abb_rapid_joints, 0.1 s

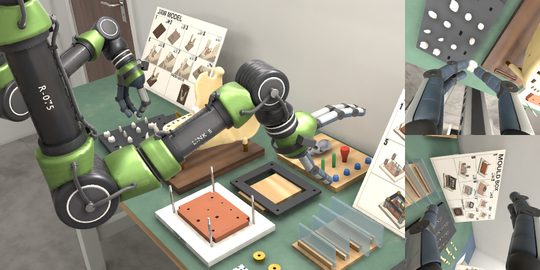R joints 12 -2 115 -3 -91 -5, 586 -334 261, 86 -18 -48, 49 -1 87, 126, tips 0 -75 146, 12 74 147, -12 74 147. L joints 24 1 101 40 -100 96, 460 311 143, 0 1 -100, 37 -93 -1, 10, tips 0 11 144, 12 -15 146, -12 -18 146. Torso joints 827. Base. Camera -93 -938 809, 45 74 -49, 82 -57 -10
T_ROB_R: MoveAbsJ [12.1,-2.0,114.8,-3.2,-91.4,-4.6], vmax, fine, tool0;
T_ROB_R: g_MoveTo 126.1;
T_ROB_R: Set_thumb [0.0,-74.9,145.6];
T_ROB_R: Set_index [11.5,73.7,146.7];
T_ROB_R: Set_middle [-11.5,73.7,146.7];
T_ROB_L: MoveAbsJ [23.6,0.7,101.1,40.2,-100.3,95.9], vmax, fine, tool0;
T_ROB_L: g_MoveTo 10.2;
T_ROB_L: Set_thumb [0.0,10.8,144.3];
T_ROB_L: Set_index [11.5,-15.3,146.0];
T_ROB_L: Set_middle [-11.5,-17.8,146.3];
Set_torso [827.3];
Set_base [0.0,0.0,0.0];

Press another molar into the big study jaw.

T_ROB_R: Set_thumb [0.0,-74.8,145.6];
T_ROB_R: Set_index [11.5,73.6,146.8];
T_ROB_R: Set_middle [-11.5,73.6,146.8];
T_ROB_L: MoveAbsJ [16.0,4.6,102.2,40.1,-98.5,106.2], vmax, fine, tool0;
T_ROB_L: g_MoveTo 0.0;
T_ROB_L: Set_thumb [0.0,3.6,141.5];
T_ROB_L: Set_index [11.5,-5.5,142.4];
T_ROB_L: Set_middle [-11.5,-17.7,146.4];
Set_base [-0.1,0.2,0.0];
